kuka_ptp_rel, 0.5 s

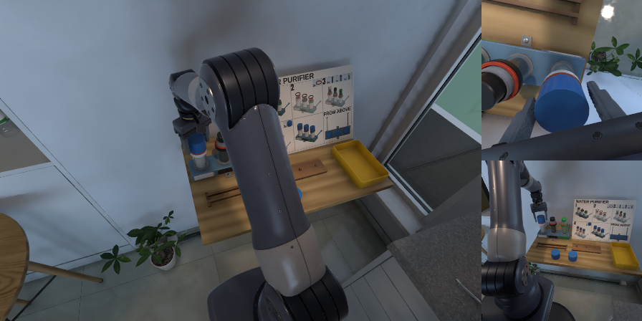R joints -11 45 67 0 67 -17, 588 107 150, 0 0 -100, -47 88 0, 70. Torso joints 547. Base. Head -17 50. Camera 15 131 719, 62 -19 -76, -30 -95 0

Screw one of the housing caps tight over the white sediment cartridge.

PTP_REL {A1 0.08, A2 0.20, A3 -0.43, A4 0.07, A5 0.47, A6 -56.17}
